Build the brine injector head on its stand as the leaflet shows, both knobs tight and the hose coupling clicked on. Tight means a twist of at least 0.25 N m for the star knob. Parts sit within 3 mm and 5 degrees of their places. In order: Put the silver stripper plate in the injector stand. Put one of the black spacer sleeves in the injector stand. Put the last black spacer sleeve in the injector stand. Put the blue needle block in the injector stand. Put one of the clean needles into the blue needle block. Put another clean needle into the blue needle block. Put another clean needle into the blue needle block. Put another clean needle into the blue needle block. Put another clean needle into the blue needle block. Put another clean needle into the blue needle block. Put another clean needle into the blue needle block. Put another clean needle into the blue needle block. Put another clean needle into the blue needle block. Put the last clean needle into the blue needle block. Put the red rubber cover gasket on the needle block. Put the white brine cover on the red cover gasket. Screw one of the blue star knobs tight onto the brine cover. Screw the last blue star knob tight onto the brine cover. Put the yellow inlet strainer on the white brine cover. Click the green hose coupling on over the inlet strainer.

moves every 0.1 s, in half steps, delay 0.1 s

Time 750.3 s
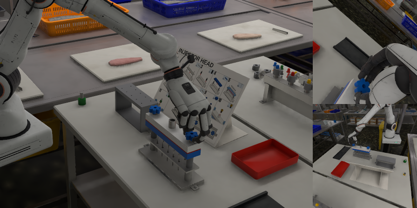C528 R536692566500600501562501421031t522539677i534592678m509592677r486561579l469560572e417583589

R493504498499536503500
R493504498499536503500
R493504498499538503500
R493504498499538503500
R493504498501538502500
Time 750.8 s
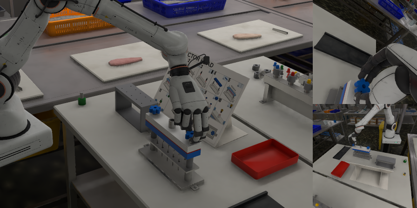C528 R536692566500600501531501405032t522539677i534592678m509592677r486561579l469560572e424587591

R493504498501538502500
R493504498499538503500
R494504500499538503500
R494504500501536502500
R494504500500538500500
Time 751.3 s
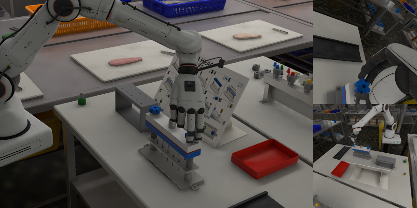C528 R536692566500600501497501400032t522539677i534591677m509592677r486561579l469560572e433594593

R492504501501538502500
R492504501501538502500
R494504500501538502500
R494504500501538502500t498515496m500494499
R494502500501536502500
